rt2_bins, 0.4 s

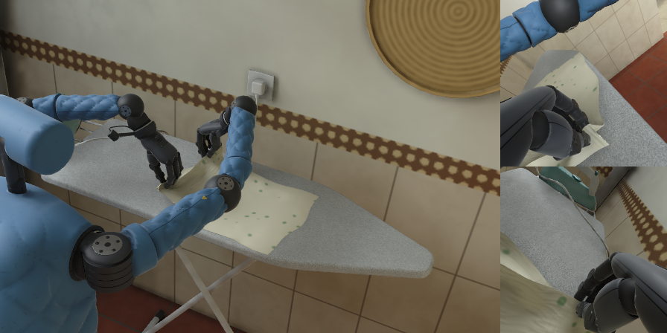R 713 -178 929, 1 0 -100, 25 97 1, 0, tips 17 46 119, 25 61 125, 6 62 126, -13 54 122. L 524 -131 933, 0 0 -100, 0 100 0, 0, tips 16 -51 121, 25 -66 123, 6 -62 126, -14 -60 121. Camera -645 -861 1930, 77 31 -56, 42 -91 7

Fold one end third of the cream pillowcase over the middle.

0 127 178 154 128 124 128 255 128 128 128 128 128 128 128 128 128 128 128 128 124 172 152 129 129 127 255 128 128 128 128 128 128 128 128 128 128 128 128
